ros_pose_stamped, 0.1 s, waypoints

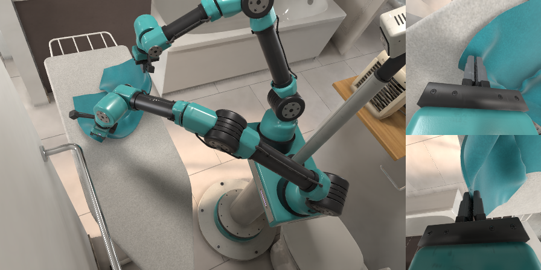R 591 -424 1020, 1 0 -100, 97 22 1, 6. L 791 -189 932, 27 -18 -95, -38 -92 6, 3. Camera 737 456 1939, -28 -48 -83, -96 22 19
right_pose: {position: {x: 0.5908, y: -0.4239, z: 1.0199}, orientation: {x: 0.623, y: 0.782, z: 0.003, w: 0.005}}
right_gripper: {position: 0.0061}
left_pose: {position: {x: 0.7905, y: -0.1892, z: 0.9324}, orientation: {x: 0.969, y: -0.185, z: 0.150, w: 0.062}}
left_gripper: {position: 0.0031}

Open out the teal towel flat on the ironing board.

right_pose: {position: {x: 0.5947, y: -0.4248, z: 1.0319}, orientation: {x: 0.624, y: 0.782, z: 0.002, w: 0.005}}
right_gripper: {position: 0.0058}
left_pose: {position: {x: 0.7831, y: -0.1855, z: 0.9553}, orientation: {x: 0.980, y: -0.109, z: 0.149, w: 0.072}}
left_gripper: {position: 0.0000}
